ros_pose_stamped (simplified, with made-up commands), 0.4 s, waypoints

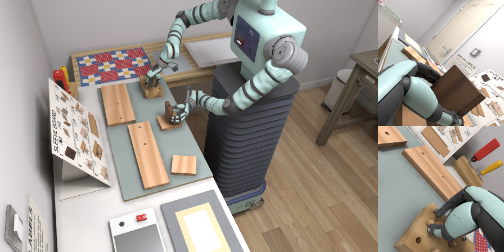R 437 -206 943, 0 0 -100, 100 -2 0, 8, tips 13 25 105, 13 53 105, 5 37 63. L 419 15 936, 100 1 7, 1 -100 -2, 64, tips 12 2 104, 17 -74 105, 3 -75 105. Base. Camera 746 980 1867, -29 -65 -70, -93 36 5
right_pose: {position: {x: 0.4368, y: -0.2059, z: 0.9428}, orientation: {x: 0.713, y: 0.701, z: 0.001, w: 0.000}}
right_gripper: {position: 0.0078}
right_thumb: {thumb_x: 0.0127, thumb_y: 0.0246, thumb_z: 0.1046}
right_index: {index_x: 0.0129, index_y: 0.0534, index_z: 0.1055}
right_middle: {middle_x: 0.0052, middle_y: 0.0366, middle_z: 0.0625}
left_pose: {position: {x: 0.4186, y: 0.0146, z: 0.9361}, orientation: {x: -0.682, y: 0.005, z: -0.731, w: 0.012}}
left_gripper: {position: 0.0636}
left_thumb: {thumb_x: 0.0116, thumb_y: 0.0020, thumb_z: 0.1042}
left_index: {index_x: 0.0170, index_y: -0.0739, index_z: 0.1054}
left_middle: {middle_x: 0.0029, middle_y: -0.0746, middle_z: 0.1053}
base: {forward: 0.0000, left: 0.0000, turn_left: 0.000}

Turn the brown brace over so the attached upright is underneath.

right_pose: {position: {x: 0.4368, y: -0.2059, z: 0.9428}, orientation: {x: 0.708, y: 0.706, z: 0.003, w: -0.002}}
right_gripper: {position: 0.0076}
right_thumb: {thumb_x: 0.0128, thumb_y: 0.0250, thumb_z: 0.1049}
right_index: {index_x: 0.0126, index_y: 0.0541, index_z: 0.1057}
right_middle: {middle_x: 0.0050, middle_y: 0.0366, middle_z: 0.0617}
left_pose: {position: {x: 0.4181, y: 0.0146, z: 0.9331}, orientation: {x: -0.680, y: 0.003, z: -0.733, w: 0.010}}
left_gripper: {position: 0.0498}
left_thumb: {thumb_x: 0.0141, thumb_y: -0.0372, thumb_z: 0.1002}
left_index: {index_x: 0.0172, index_y: -0.0479, index_z: 0.1016}
left_middle: {middle_x: 0.0032, middle_y: -0.0611, middle_z: 0.1034}
base: {forward: 0.0000, left: -0.0001, turn_left: 0.000}
